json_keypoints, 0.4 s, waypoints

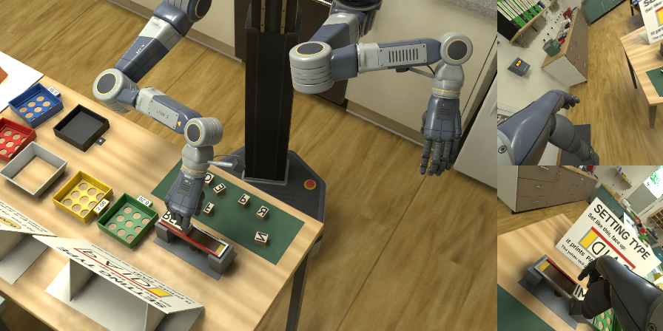R 574 -125 117, 0 0 -100, 95 -30 0, 24, tips 16 20 124, 16 74 126, 6 44 73, -10 41 64, -21 39 59. L 422 398 299, 0 0 -100, -100 0 0, 96, tips 15 12 123, 21 -106 124, 4 -106 125, -13 -107 122, -28 -104 102. Base. Camera 1327 100 1408, -59 -7 -81, -13 99 1
{"right": {"points": [574.5, -124.4, 237.2, 553.3, -118.1, 117.3, 595.0, -131.1, 117.2], "thumb": [15.5, 20.4, 124.2], "index": [15.6, 74.4, 125.6], "middle": [5.8, 43.6, 73.1], "ring": [-9.9, 41.2, 63.7], "little": [-21.3, 39.1, 58.5]}, "left": {"points": [422.7, 398.1, 419.4, 364.4, 398.3, 299.6, 480.4, 398.3, 299.3], "thumb": [15.1, 12.0, 123.1], "index": [21.1, -105.7, 124.2], "middle": [4.0, -106.2, 125.3], "ring": [-12.5, -106.9, 121.5], "little": [-28.1, -104.4, 102.2]}, "base": [0.0, 0.0, 0.000]}

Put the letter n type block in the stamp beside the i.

{"right": {"points": [561.4, -57.7, 235.9, 540.6, -65.6, 116.0, 581.0, -50.2, 115.8], "thumb": [15.6, 20.6, 124.3], "index": [14.6, 73.3, 125.6], "middle": [5.8, 43.8, 73.5], "ring": [-9.9, 41.1, 65.3], "little": [-21.2, 39.2, 59.0]}, "left": {"points": [422.5, 398.1, 419.5, 364.3, 398.2, 299.7, 480.3, 398.3, 299.4], "thumb": [15.0, 12.0, 123.1]}, "base": [0.0, 0.2, 0.000]}
